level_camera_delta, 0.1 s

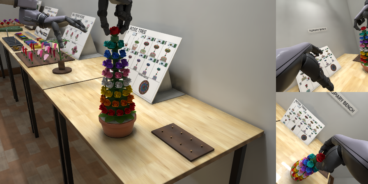R -70 123 764, -1 100 0, 75 1 67, 29, tips 15 22 124, 22 66 125, 5 67 125, -12 43 55, -28 40 51. L -284 210 1095, 58 75 -32, -81 56 -17, 96, tips 15 12 123, 26 -105 124, 5 -106 125, -16 -106 122, -40 -102 103. Base. Camera 468, 0 39 92, 100 0 0

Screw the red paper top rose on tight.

R500501501499518499485t502511498i500496499m500495498r500499500l500499501 L500500500t500500500i500500500m500500500 B500500500
